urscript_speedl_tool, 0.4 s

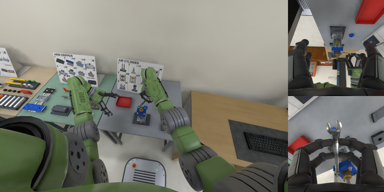R 26 684 463, -2 100 -2, 76 0 -65, 9, tips 18 -12 130, 18 12 131, -18 12 131, -18 -11 130. L -217 628 378, 64 76 -10, 15 0 99, 126, tips 18 74 147, 18 -74 147, -18 -74 147, -18 74 147. Base. Camera 829, 0 81 59, 100 0 0

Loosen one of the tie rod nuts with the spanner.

speedl(in_tool([0.000, -0.011, 0.001, -0.01, 0.00, -0.10]), a=5) # right
rq_move(255) # right
set_thumb([0.000, 0.000, 0.000]) # right
set_index([0.000, 0.001, -0.004]) # right
set_middle([0.000, 0.001, -0.004]) # right
set_ring([0.000, 0.000, 0.000]) # right
speedl(in_tool([0.000, 0.000, 0.000, 0.00, 0.00, 0.00]), a=5) # left
rq_move(0) # left
set_thumb([0.000, 0.000, 0.000]) # left
set_index([0.000, 0.000, 0.000]) # left
set_middle([0.000, 0.000, 0.000]) # left
set_ring([0.000, 0.000, 0.000]) # left
set_base([0.000, 0.000, 0.000])
